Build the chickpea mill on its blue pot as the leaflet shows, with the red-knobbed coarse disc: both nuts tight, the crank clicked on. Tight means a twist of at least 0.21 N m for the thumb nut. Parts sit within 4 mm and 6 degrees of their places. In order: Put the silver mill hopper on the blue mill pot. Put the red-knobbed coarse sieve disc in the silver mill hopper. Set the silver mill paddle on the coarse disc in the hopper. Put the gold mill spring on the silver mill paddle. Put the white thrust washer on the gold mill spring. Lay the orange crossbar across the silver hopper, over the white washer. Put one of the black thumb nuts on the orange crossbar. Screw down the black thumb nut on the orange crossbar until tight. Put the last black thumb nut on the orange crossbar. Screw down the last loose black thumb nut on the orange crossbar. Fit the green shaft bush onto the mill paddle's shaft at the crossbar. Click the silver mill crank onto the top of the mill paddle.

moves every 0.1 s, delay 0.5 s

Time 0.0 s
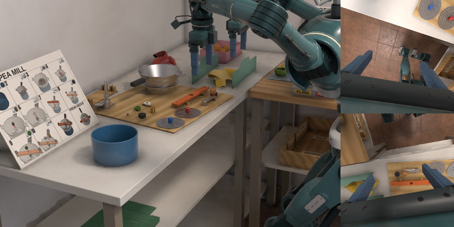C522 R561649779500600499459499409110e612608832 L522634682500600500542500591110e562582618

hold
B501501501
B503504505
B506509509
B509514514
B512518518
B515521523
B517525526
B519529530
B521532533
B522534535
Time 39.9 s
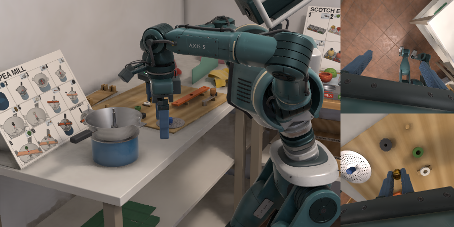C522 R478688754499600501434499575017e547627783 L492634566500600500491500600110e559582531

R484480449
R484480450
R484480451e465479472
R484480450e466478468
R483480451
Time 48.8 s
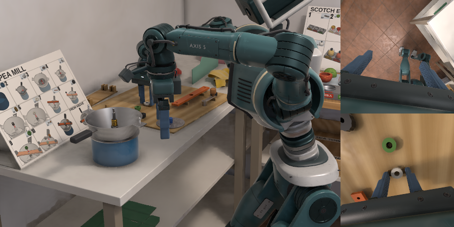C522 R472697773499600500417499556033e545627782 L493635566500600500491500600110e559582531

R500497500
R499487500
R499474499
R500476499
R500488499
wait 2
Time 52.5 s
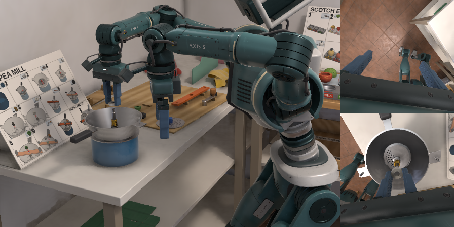C522 R452656663499600500417499556025e491604728 L492634566500600500491500600110e559583531

R501506501
R500506501
R500506500
R500507500
R500508500
R500508500
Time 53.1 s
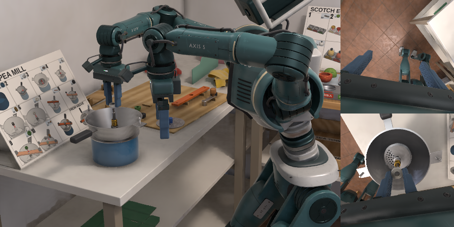C522 R452657663499600500417499556025e491605728 L492634566500600500491500600110e559583531

R500507500
R500507500
hold
hold
hold
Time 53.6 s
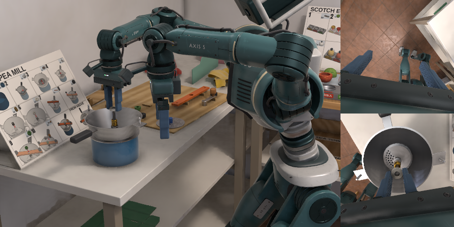C522 R452660663499600500417499556025e491606728 L492634566500600500491500600110e559583531

R500504500
R499508500
R500509500
R500508500
R500506500
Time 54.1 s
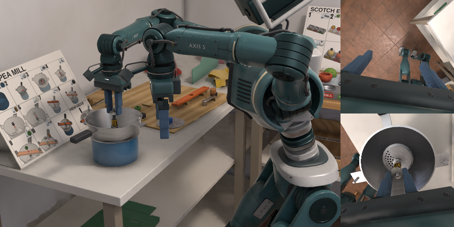C522 R452663663499600500417499556025e490608729 L492634566500600500491500600110e559583531

R500504500
R500502500
hold
hold
R499500500500500500514
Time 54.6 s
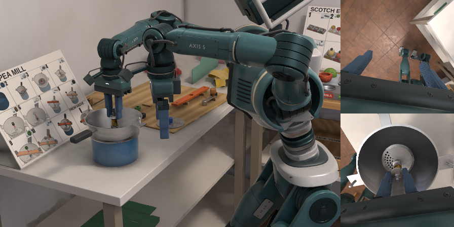C522 R452667663499600500417499556025e490609729 L492634566500600500491500600110e559583531

R500500500500500500513
R500500500
hold
R501495504
R505485510e506490510
R511481520e511488520
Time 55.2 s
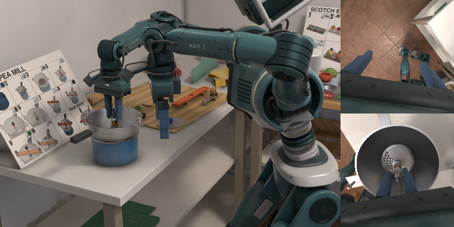C522 R452668663499600500417499556030e490610729 L492634566500600500491500600110e559583531

R518487533e516494533
R524496544500500500506e523500545
R528500552e530502550
R530503555
R528506555
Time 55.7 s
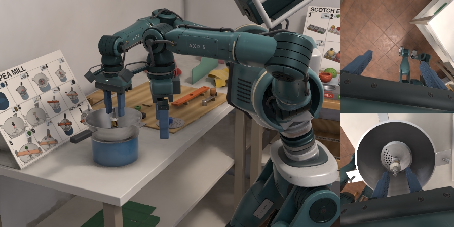C522 R453663666499600500417499556038e491608731 L492634566500600500491500600110e559583531

R528507555
R529508554
R530508554
R530508555501500499500
R529508556
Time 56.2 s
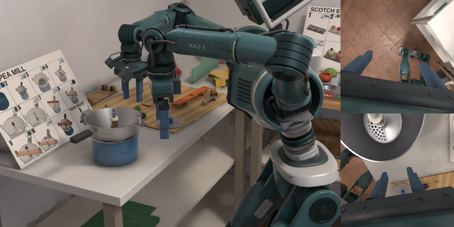C522 R467662692498600500417498556044e504608754 L493635566500600500491500600110e559583531

R529510556
R528511554
R528511554
R528510553
R529510555e551525498
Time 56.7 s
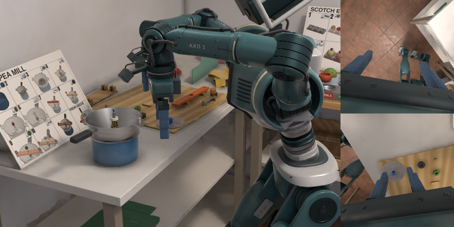C522 R482666722498600500417499556044e529618776 L492634566500600500491500600110e559583531

R528509555
R528510554e543514492
R527509552e540500492
R525508549e534494492
R521508541e524490494
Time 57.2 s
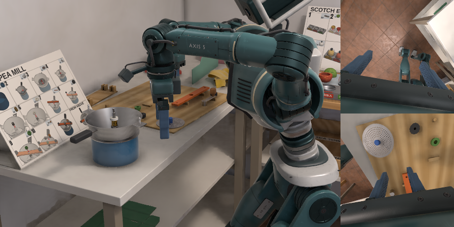C522 R496672751499600500417499556044e560631784 L492634566500600500491500600110e559583531

R517508534e518492495
R514508528
R511509522
R507508515
R503504507
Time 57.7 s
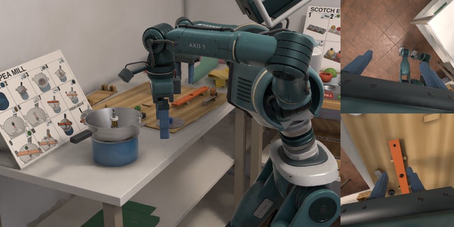C522 R510677779499600500417499556044e583636780 L493634566500600500491500600110e559582531

hold
hold
hold
R498508495
R497517491
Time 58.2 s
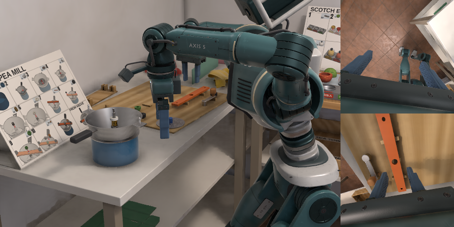C522 R516681791499600500417499556044e590634779 L492634566500600500491500600110e559583531

R498522492
R499522496e499502500
R499520499500501500500e499504500
R499516500e499503500
R500511500
R501507500
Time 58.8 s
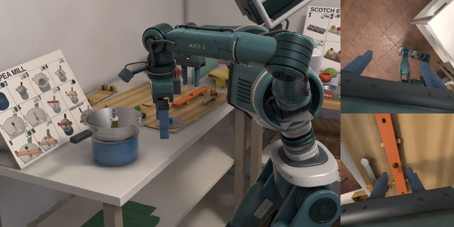C522 R515686789499600500417499556044e590634778 L492635566500600500491500600110e559583531

hold
hold
R500500500500500500460
R500500500500500500460
R500500500500500500460
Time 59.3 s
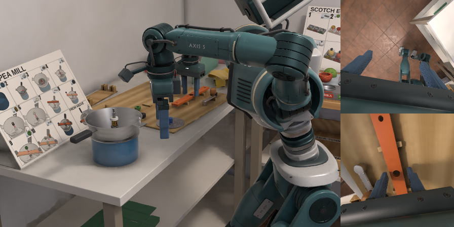C522 R515695788499600500418499557044e590635779 L492634566500600500491500600110e559582531

R500500500500500500467
hold
hold
R500499500
R501494500
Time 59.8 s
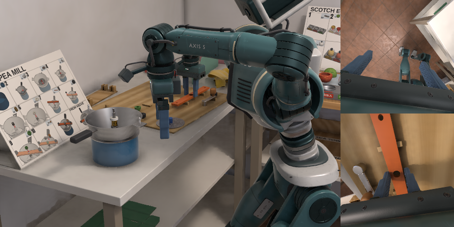C522 R515695788499600501418499557030e590635778 L492634566500600500491500600110e559583531

R501487500
R501478500
R501473500e499501500
R500481500
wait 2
R500500500
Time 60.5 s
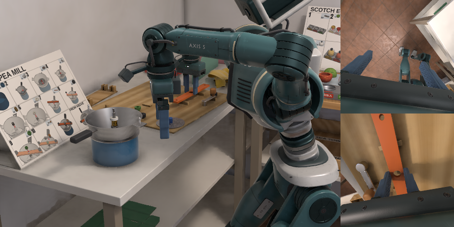C522 R515691788499600501418499557030e590634778 L492634566500600500491500600110e559583531

R499498498
R493492487500505500500
R485485473500510500500
R479483461500514500500
R476485454499516500500e473497509
